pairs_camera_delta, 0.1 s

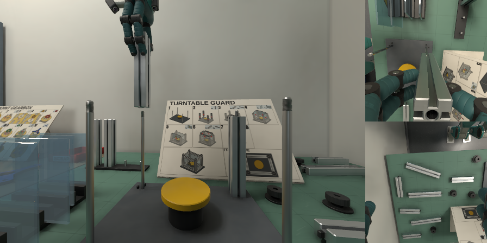R 451 -253 70, 0 100 0, -100 0 10, 126, tips 0 -75 146, 12 74 147, -12 74 147. L -99 -166 293, 1 100 1, 10 -1 100, 16, tips 0 17 144, 12 -16 146, -12 -16 146. Base. Head 6 0. Camera 176, 0 -100 0

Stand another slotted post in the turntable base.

R: position x=+0 y=+0 z=+0 | L: position x=+1 y=+3 z=-2 grip=-15 thumb thumb_x=+0 thumb_y=-23 thumb_z=-11 index index_x=+0 index_y=+18 index_z=-8 middle middle_x=+0 middle_y=+19 middle_z=-8
